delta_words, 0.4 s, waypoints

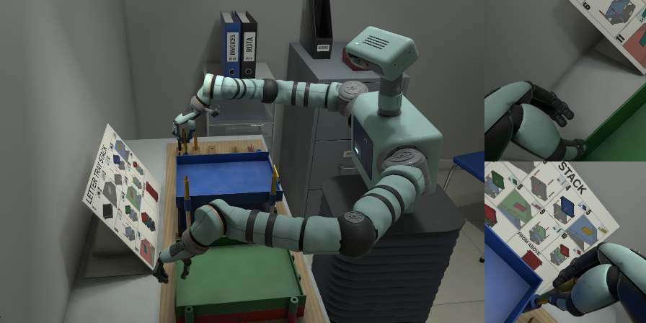R -172 664 1195, 0 100 0, -99 0 -13, 5, tips 14 30 104, 18 48 105, 3 48 105. L -142 757 694, 0 100 0, 99 0 13, 28, tips 13 -19 104, 18 -60 105, 4 -59 105. Base. Camera 888, 1 53 85, 100 -3 0

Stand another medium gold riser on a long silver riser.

R away 1 tipnear 1 tipleft 2 close 5t501510497i499494498m500496498 L right 0 open 1t500500500i500500499m500500500 B500500500
